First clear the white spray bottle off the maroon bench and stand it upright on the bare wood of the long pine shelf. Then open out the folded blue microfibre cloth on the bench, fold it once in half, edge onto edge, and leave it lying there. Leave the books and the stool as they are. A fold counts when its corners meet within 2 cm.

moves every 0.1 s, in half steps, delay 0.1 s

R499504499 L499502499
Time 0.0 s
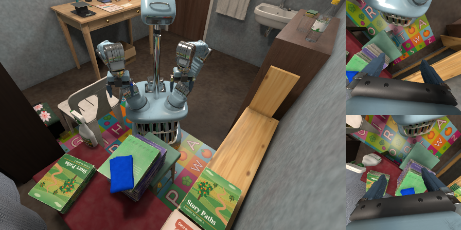C546 R446651426500600500599500513094e415632488 L521654444500600500599500513094e553630507

R499498499 L499498499
R499486499e501482501 L499484499e504482507
R497470497e501464501 L497468497e503464506
R497454497e503454500 L497454497e503454506
R499450499e504456496 L500450497e503456503
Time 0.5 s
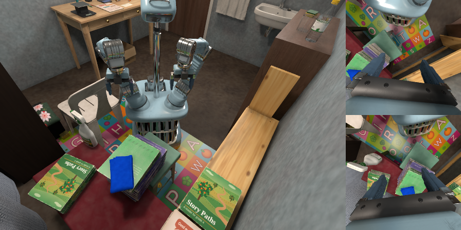C546 R446646426500600500599500513094e415628488 L521648444500600500599500513094e553627507

R499454499e504458499 L500454497e503458503
R500462497e503458500 L497460497e503458506
R500462497e501458501 L497462497e504458507
R497464497e500456503 L499462499e506456508
R497474497e497454509 L500472497e510456513
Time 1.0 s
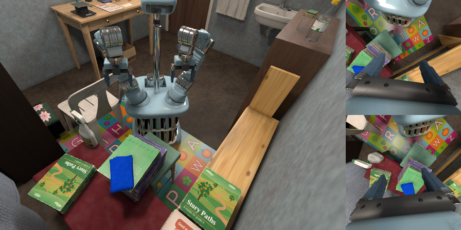C546 R446634426500600500599500513094e416617487 L521636444500600500599500513094e552616506

hold
R499502499
hold
hold
hold
L501502501
